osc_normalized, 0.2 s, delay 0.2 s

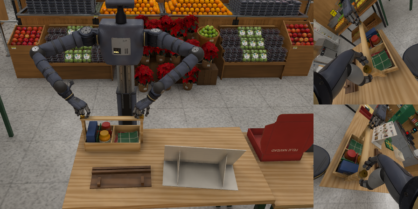R 454 -224 221, 0 0 -100, 22 97 0, 40, tips 14 19 124, 24 74 126, 6 74 125, -10 40 66, -21 39 60. L 449 144 220, 0 1 -100, -20 98 1, 41, tips 15 -19 124, 24 -75 125, 6 -75 126, -9 -40 66, -21 -39 59. Base. Camera 1832 193 1231, -83 3 -56, 1 100 2

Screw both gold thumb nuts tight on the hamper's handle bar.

[-0.003, -0.002, 0.001, 0.003, 0.000, 0.317, 0.16, 0.000, 0.000, 0.000, 0.000, 0.000, 0.000, 0.000, 0.000, 0.000, 0.000, 0.000, 0.000, 0.000, 0.000, 0.000, -0.004, -0.001, -0.002, -0.005, 0.006, 0.312, 0.15, 0.000, 0.000, 0.000, 0.000, 0.000, 0.000, 0.000, 0.000, 0.000, 0.000, 0.000, 0.000, 0.000, 0.000, 0.000, 0.000, 0.000, 0.000]
